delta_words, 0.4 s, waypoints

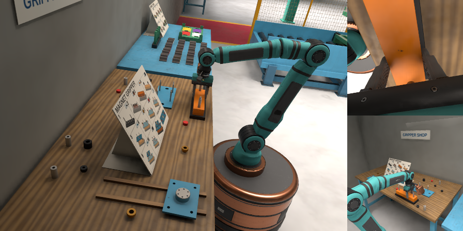R 222 694 1389, 0 100 0, -99 0 10, 56. Base. Camera 745, 6 52 85, 99 -11 0

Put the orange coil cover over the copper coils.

R down 1 away 1 tipaway 0 open 17 B500500500
